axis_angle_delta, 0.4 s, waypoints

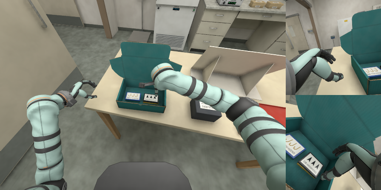R 515 -71 900, 1 0 -100, 99 -13 1, 70, tips 12 -2 105, 17 81 106, 3 80 105. L 479 234 922, 34 -58 -74, -94 -20 -27, 44, tips 12 -11 104, 18 -68 105, 3 -68 105. Base. Head 0 45. Camera 153 0 1332, 59 0 -81, 0 -100 0

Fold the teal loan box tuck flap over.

right position: -0.1 -0.1 0.7; rotation: -0.67 0.74 -0.06 0.3; gripper: 6.9; thumb: 0.0 0.0 0.0; index: 0.0 -0.1 0.0; middle: 0.0 0.0 0.0
left position: 0.0 0.0 0.0; rotation: 0.99 0.16 0.00 0.1; gripper: 4.4; thumb: 0.0 0.0 0.0; index: 0.0 0.0 0.0; middle: 0.0 0.0 0.0
base: 0.0 0.0 0.0
